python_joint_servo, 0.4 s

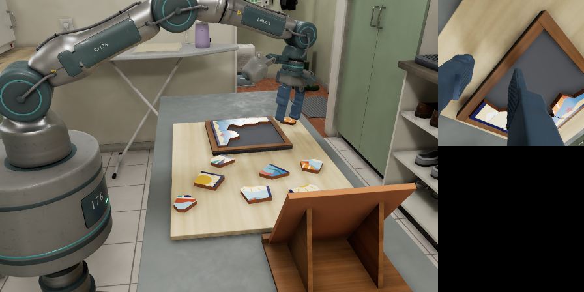R joints -26 60 49 -2 82 -102, 658 292 937, -17 -12 -98, -77 -61 21, 47. Torso joints 178. Base. Camera 599 -777 1355, -11 89 -44, 99 12 -2
arm.servo_j([-0.450, 1.054, 0.856, -0.041, 1.434, -1.782])
arm.gripper.move(0.047)
torso.move(0.178)
base.move(0.000, 0.000, 0.000)

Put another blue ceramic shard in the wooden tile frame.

arm.servo_j([-0.429, 1.147, 0.692, -0.145, 1.461, -2.238])
